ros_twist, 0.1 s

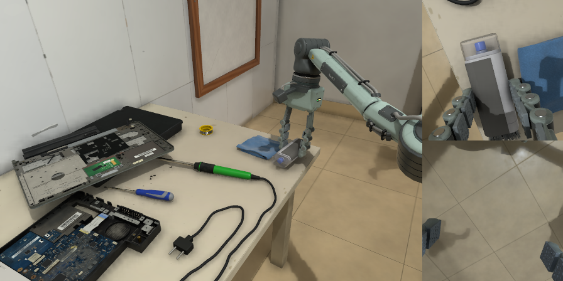R 548 90 188, 0 0 -100, 0 100 0, 116. L 476 604 45, -8 12 -99, 81 58 1, 43. Camera -154 906 465, 85 -12 -50, -17 -98 -5

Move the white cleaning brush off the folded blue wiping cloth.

right_twist: {linear: {x: 0.000, y: 0.000, z: 0.000}, angular: {x: 0.00, y: 0.00, z: 0.00}}
right_gripper: {position: 0.116}
left_twist: {linear: {x: -0.019, y: -0.007, z: -0.039}, angular: {x: 0.02, y: 0.01, z: 0.16}}
left_gripper: {position: 0.034}
